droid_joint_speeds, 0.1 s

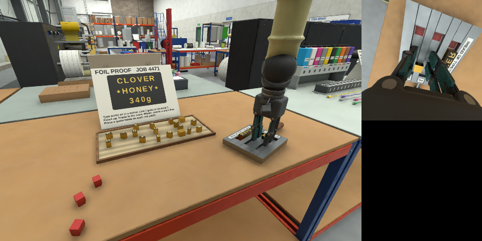R joints 140 16 -22 135 26 -2 35, 461 -433 904, 0 -4 -100, 100 3 0, 29. Torso joints 706. Base. Camera 225 105 1210, 72 -55 -43, -61 -80 0

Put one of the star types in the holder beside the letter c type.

[0.00, 0.00, 0.00, 0.00, 0.00, 0.00, 0.00, 0.91, 0.000, 0.000, 0.000, 0.00]
